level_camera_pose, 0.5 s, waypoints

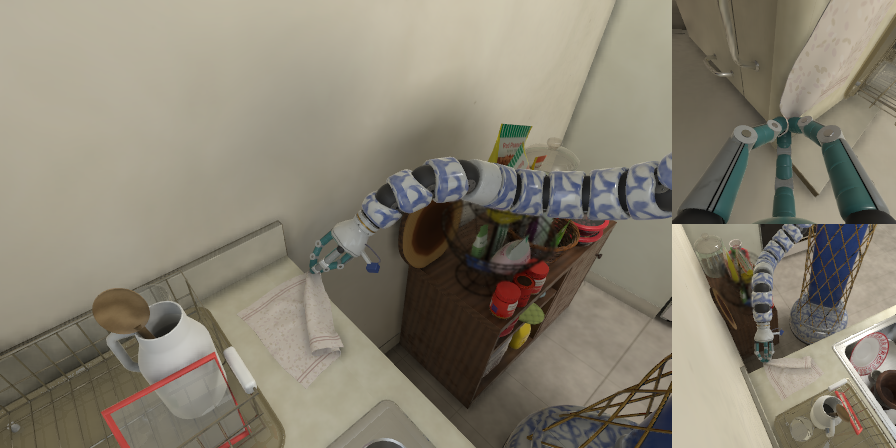R -68 643 613, -71 68 -17, -68 -73 -9, 1, tips 0 -4 147, 6 8 147, -9 5 148. Camera 1573, -2 64 77, 100 4 0
R483661403429568483432427491001t500500500i500500500m500500500

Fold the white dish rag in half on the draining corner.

R484661404429568483432427491046t500474500i522508499m481511499
